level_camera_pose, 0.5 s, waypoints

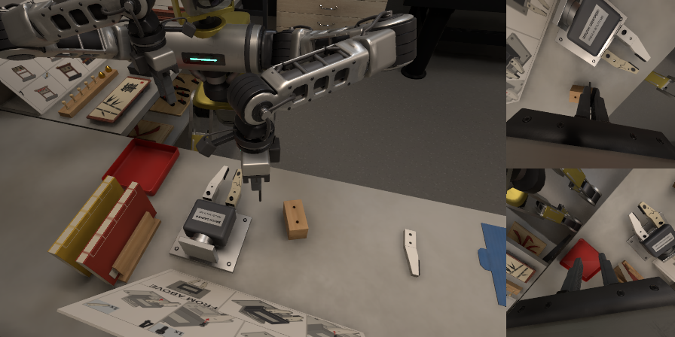R -221 396 560, 0 100 0, 63 0 -78, 30. L -14 469 347, -1 100 0, -4 0 100, 4. Base. Camera 638, -3 77 63, 100 4 0
R445599390500600500563500422030 L497617337499600500496500600004 B500500500

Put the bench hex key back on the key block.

L518622329500600500489500599000
